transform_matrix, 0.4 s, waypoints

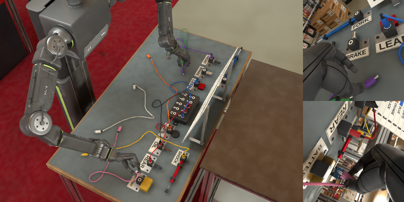R 510 -360 72, 81 -43 -40, 47 88 1, 1, tips 12 29 105, 14 50 106, 6 37 55, -8 35 49, -18 34 45. L 424 337 52, 0 1 -100, -89 -46 0, 13, tips 13 -22 105, 13 -57 105, 5 -37 62, -9 -34 55, -17 -33 50. Base. Camera 900 -897 1381, -31 55 -78, 89 46 -3
right matrix: -0.350 0.472 0.809 0.510 0.196 0.881 -0.430 -0.360 -0.916 0.008 -0.401 0.072; gripper: 0.001; thumb: 0.012 0.029 0.105; index: 0.014 0.050 0.106; middle: 0.006 0.037 0.055; ring: -0.008 0.035 0.049; little: -0.018 0.034 0.045
left matrix: 0.465 -0.885 -0.003 0.424 -0.885 -0.465 0.005 0.337 -0.006 0.000 -1.000 0.052; gripper: 0.013; thumb: 0.013 -0.022 0.105; index: 0.013 -0.057 0.105; middle: 0.005 -0.037 0.062; ring: -0.009 -0.034 0.055; little: -0.017 -0.033 0.050
base: 0.000 0.000 0.000

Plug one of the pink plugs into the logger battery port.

right matrix: -0.347 0.473 0.810 0.523 0.190 0.881 -0.434 -0.368 -0.918 0.004 -0.396 0.060; gripper: 0.000; thumb: 0.013 0.039 0.102; index: 0.015 0.040 0.103; middle: 0.006 0.037 0.056; ring: -0.008 0.034 0.051; little: -0.017 0.034 0.045
left matrix: 0.465 -0.885 -0.003 0.424 -0.885 -0.465 0.005 0.338 -0.006 0.000 -1.000 0.051; thumb: 0.013 -0.022 0.104; ring: -0.009 -0.035 0.054; little: -0.018 -0.033 0.049
base: 0.000 -0.001 0.000
